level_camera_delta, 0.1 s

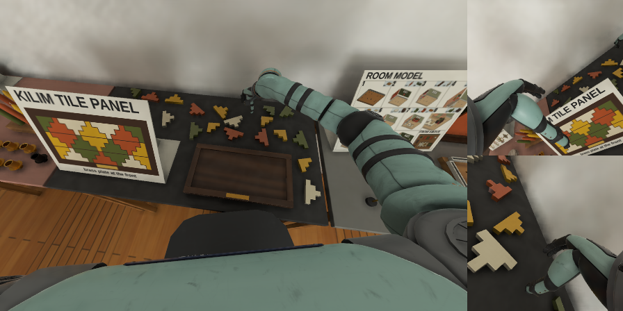R 67 514 526, 0 100 0, -42 0 91, 64, tips 12 1 105, 18 78 106, 3 78 105. L -394 111 253, 0 100 0, 8 0 -100, 81, tips 13 10 103, 18 -89 104, 3 -90 105. Base. Head -5 56. Camera 569, 1 88 47, 100 -1 0

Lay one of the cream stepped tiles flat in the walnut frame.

R478497476500503500499t500500500i500500500m500500500 L500500499 B500500500
